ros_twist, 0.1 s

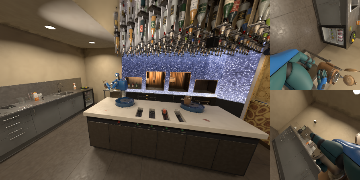R 547 -69 1134, 48 33 -81, 57 59 58, 0, tips 70 93 79, 22 51 91, 5 44 88. L 423 205 1329, 37 -91 20, -42 3 91, 96, tips 15 12 123, 21 -106 124, 4 -106 125. Base. Camera -1030 2682 1786, 19 -95 -24, -98 -20 2

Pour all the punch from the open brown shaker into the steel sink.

right_twist: {linear: {x: 0.000, y: 0.000, z: 0.000}, angular: {x: 0.00, y: 0.00, z: 0.00}}
right_gripper: {position: 0.000}
right_thumb: {thumb_x: 0.000, thumb_y: 0.000, thumb_z: 0.000}
right_index: {index_x: 0.000, index_y: 0.000, index_z: 0.000}
right_middle: {middle_x: 0.000, middle_y: 0.000, middle_z: 0.000}
left_twist: {linear: {x: 0.000, y: 0.000, z: 0.000}, angular: {x: 0.00, y: 0.00, z: 0.00}}
left_gripper: {position: 0.096}
left_thumb: {thumb_x: 0.000, thumb_y: 0.000, thumb_z: 0.000}
left_index: {index_x: 0.000, index_y: 0.000, index_z: 0.000}
left_middle: {middle_x: 0.000, middle_y: 0.000, middle_z: 0.000}
cmd_vel: {linear: {x: 0.316, y: 0.002}, angular: {z: 0.01}}
